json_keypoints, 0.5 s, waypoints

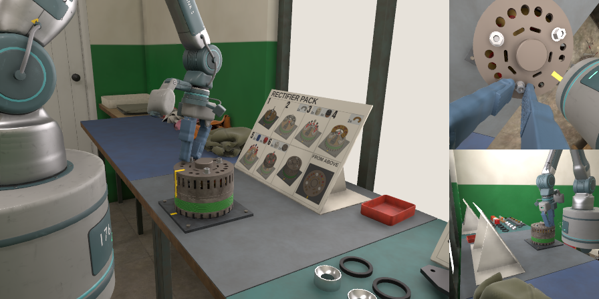R 324 248 133, -19 -17 -97, -71 -65 25, 17. Camera 328 -631 399, 10 96 -27, 99 -11 0
{"arm": {"points": [346.6, 268.0, 249.5, 337.0, 260.0, 128.7, 310.7, 235.9, 138.0]}}

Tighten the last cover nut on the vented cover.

{"arm": {"points": [333.7, 271.9, 248.9, 330.2, 259.1, 128.2, 321.1, 224.7, 137.7]}}
